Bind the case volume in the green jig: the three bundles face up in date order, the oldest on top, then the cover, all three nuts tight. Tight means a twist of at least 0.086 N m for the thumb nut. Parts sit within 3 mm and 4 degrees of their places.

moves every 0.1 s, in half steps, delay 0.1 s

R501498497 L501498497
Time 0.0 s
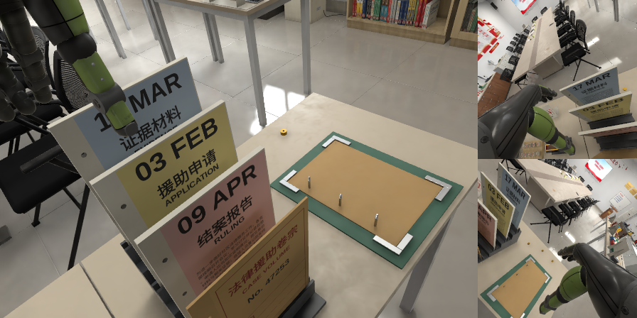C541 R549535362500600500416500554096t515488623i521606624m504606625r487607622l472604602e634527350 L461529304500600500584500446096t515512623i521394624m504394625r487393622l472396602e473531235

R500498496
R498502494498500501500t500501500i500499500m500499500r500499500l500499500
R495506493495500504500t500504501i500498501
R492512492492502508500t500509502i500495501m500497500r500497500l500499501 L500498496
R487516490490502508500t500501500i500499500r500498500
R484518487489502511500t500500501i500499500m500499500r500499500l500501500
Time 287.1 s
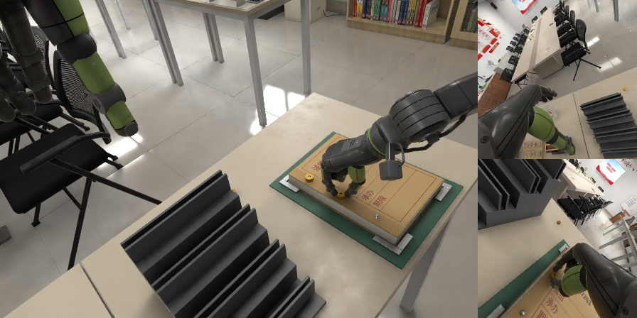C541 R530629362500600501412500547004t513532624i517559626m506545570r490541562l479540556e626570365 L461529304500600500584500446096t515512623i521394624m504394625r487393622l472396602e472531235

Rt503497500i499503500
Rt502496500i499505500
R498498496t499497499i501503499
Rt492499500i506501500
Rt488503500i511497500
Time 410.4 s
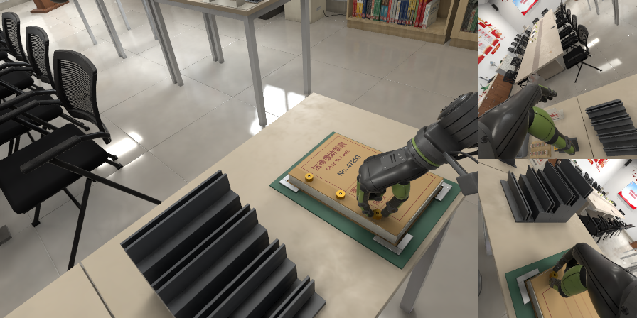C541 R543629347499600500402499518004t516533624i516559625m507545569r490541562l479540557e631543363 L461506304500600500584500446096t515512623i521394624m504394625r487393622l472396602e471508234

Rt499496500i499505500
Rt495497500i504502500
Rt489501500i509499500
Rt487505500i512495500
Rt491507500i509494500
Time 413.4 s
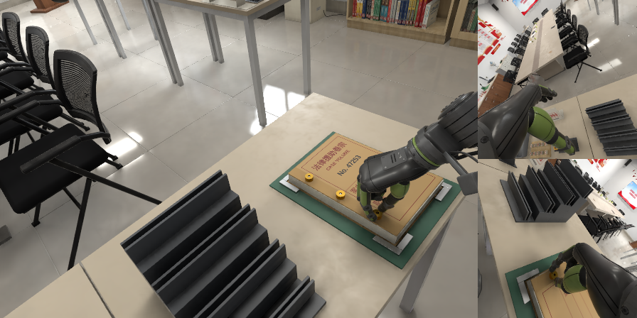C541 R543629347499600500402499518000t505537624i525555626m507545569r490541562l479540557e631543363 L461506304500600500584500446096t515512623i521394624m504394625r487393622l472396602e471508234

Rt512510497i495490495
Rt513511496
Rt513513495i496488494
Rt512514494
Rt511515494i497486494
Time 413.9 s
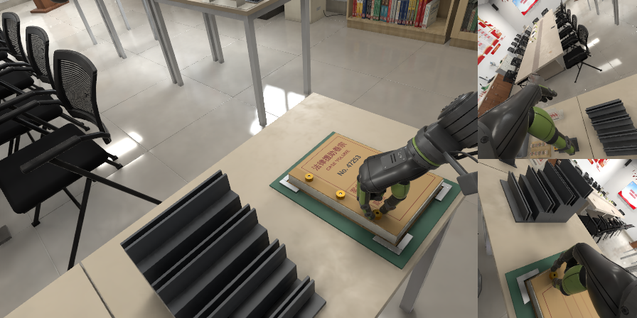C541 R543629347499600500402500518001t509534624i521557626m507545569r490541562l479540557e631543363 L461506304500600500584500446096t515512623i521394624m504394625r487393622l472396602e471508234

hold
Rt504500500i498501500
Rt503498500i499503500
Rt502496500i499505500
Rt499497500i500503500
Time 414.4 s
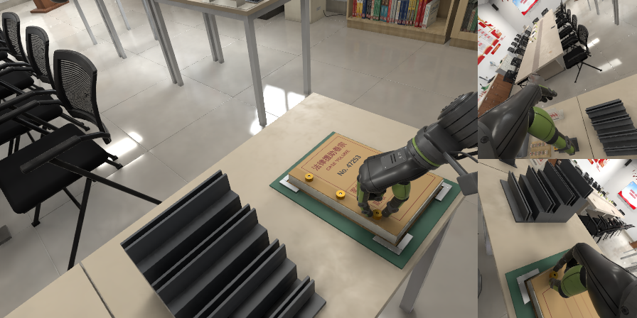C541 R543629347499600500402500518007t516531624i516561626m507545569r490541562l479540557e631543363 L461506304500600500584500446096t515512623i521394624m504394625r487393622l472396602e471508234

Rt494498500i505502500
Rt488502500i510498500
Rt487506500i512495500
Rt492507499i508493499
Rt501510499i501491498
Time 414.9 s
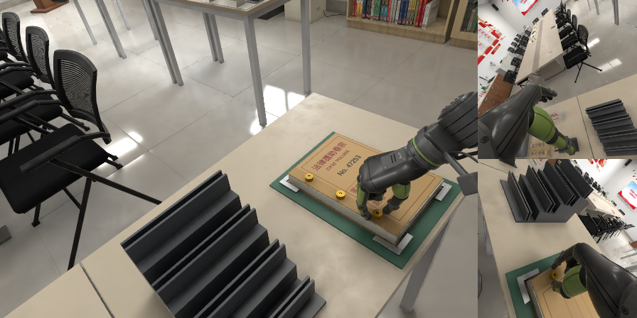C541 R543629347500600500402500518007t506531624i525562626m507545569r490541562l479540557e631543363 L461506304500600500584500446096t515512623i521394624m504394625r487393622l472396602e471508234

Rt508513498i494487496
Rt511514497i493485495
Rt512509499i495490497
Rt512509498
Rt513510497i496490495
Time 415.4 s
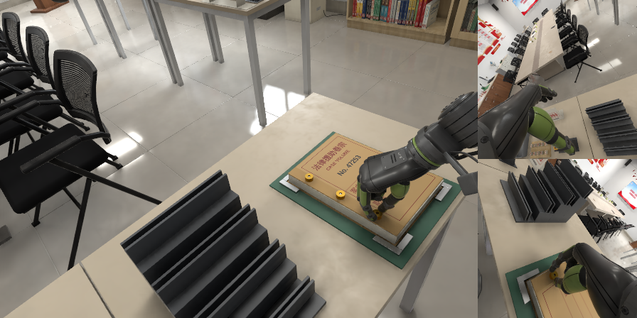C541 R543629347499600500402499518000t505537624i525555625m507545569r490541562l479540557e631543363 L461506304500600500584500446096t515512623i521394624m504394625r487393622l472396602e471508234

Ri495489495
Rt513512495
Rt512513495i495488495
Rt512515494
hold
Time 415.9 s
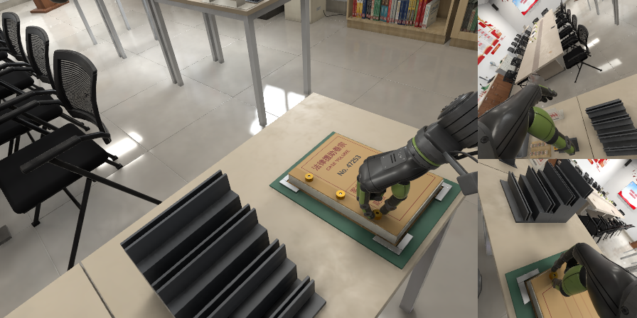C541 R543629347499600500402499518002t510533624i520558626m507545569r490541562l479540557e631543363 L461506304500600500584500446096t515512623i521394624m504394625r487393622l472396602e471508234

hold
Rt503499500i499502500
Rt502496500i499505500
Rt501496500
Rt496497500i503503500
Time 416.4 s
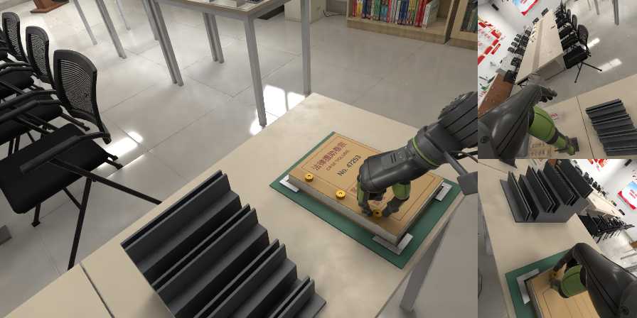C541 R543629347500600500402500518008t516530624i516562626m507545569r490541562l479540557e631543363 L461506304500600500584500446096t515512623i521394624m504394625r487393622l472396602e471508234

Rt490500500i508500500
Rt487504500i512496500
Rt489506500i510494500
Rt497509500i504492499
Rt505512499i496488497
